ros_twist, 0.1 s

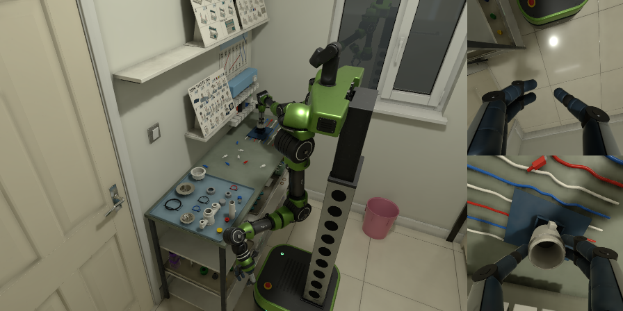R 591 -740 887, 0 2 -100, -41 91 2, 47, tips 0 -31 145, 12 32 146, -12 33 146. L 160 477 765, 0 0 -100, -94 35 0, 26, tips 0 22 146, 12 -21 146, -12 -21 146. Base. Camera -163 1235 1980, 37 -74 -56, -89 -45 0

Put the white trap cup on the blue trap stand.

right_twist: {linear: {x: -0.001, y: 0.001, z: -0.010}, angular: {x: -0.03, y: -0.01, z: 0.00}}
right_gripper: {position: 0.032}
right_thumb: {thumb_x: 0.000, thumb_y: 0.000, thumb_z: 0.000}
right_index: {index_x: 0.000, index_y: 0.000, index_z: 0.000}
right_middle: {middle_x: 0.000, middle_y: 0.000, middle_z: 0.000}
left_twist: {linear: {x: 0.000, y: 0.000, z: 0.000}, angular: {x: 0.00, y: 0.00, z: 0.00}}
left_gripper: {position: 0.026}
left_thumb: {thumb_x: 0.000, thumb_y: 0.000, thumb_z: 0.000}
left_index: {index_x: 0.000, index_y: 0.000, index_z: 0.000}
left_middle: {middle_x: 0.000, middle_y: 0.000, middle_z: 0.000}
cmd_vel: {linear: {x: 0.000, y: 0.000}, angular: {z: 0.00}}
